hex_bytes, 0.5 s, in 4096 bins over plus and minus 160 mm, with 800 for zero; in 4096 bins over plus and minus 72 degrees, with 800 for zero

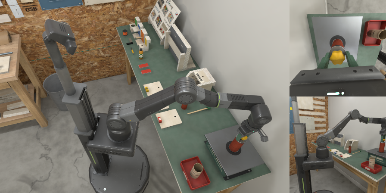R 554 1023 528, 0 100 0, -93 0 -37, 51. Base. Camera 1288, 1 79 62, 100 -2 0

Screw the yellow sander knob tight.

8047FC8008008073918A1800800800
